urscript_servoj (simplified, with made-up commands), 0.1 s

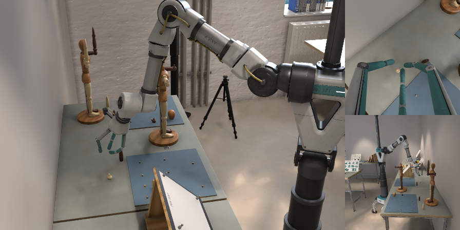R joints 12 125 -91 115 47 -25 -98, 46 -815 130, -15 -44 -88, -74 65 -20, 24, tips 0 -34 199, 10 6 200, -9 6 200. Torso joints 487. Base. Camera 1311 -102 1050, -84 -28 -47, -32 95 0
servoj([0.2144, 2.1817, -1.5876, 1.9990, 0.8230, -0.4424, -1.7144])
rq_move(220)
set_thumb([0.000, -0.034, 0.199])
set_index([0.010, 0.006, 0.200])
set_middle([-0.009, 0.006, 0.200])
set_torso([0.487])
set_base([0.000, 0.000, 0.0000])

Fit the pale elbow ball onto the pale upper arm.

servoj([0.2969, 2.1536, -1.6118, 1.9382, 0.9647, -0.4848, -1.4009])
set_thumb([0.000, -0.033, 0.199])
set_base([0.000, 0.000, 0.0002])
